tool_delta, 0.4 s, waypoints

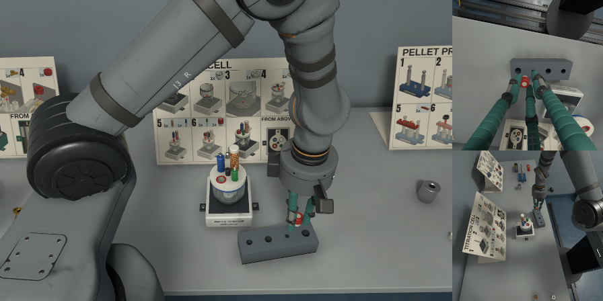R 135 598 415, 0 100 1, -61 1 -79, 27. Base. Camera 702, -2 69 73, 100 3 0

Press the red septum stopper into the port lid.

R367553430500500500491 B500500500
